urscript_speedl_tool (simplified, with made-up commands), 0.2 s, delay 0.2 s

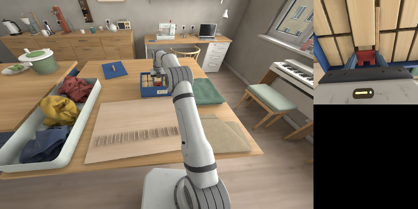R 10 521 740, 1 100 -1, 99 -1 10, 55. Base. Head 3 46. Camera 1465, 0 72 70, 100 0 0

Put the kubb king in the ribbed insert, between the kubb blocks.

speedl(in_tool([0.000, 0.000, 0.000, 0.00, 0.00, 0.00]), a=5)
rq_move(93)
set_base([0.000, 0.000, 0.00])
set_head([0.00, 0.00])
